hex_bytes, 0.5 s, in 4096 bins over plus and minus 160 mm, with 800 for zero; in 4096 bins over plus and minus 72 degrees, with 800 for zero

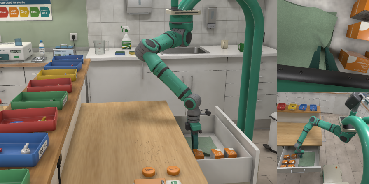R 300 801 1538, 9 100 1, 10 0 -100, 16. Camera 1507, 0 29 96, 100 1 0

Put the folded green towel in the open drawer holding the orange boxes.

90D8388B07FF83D7FFDFA
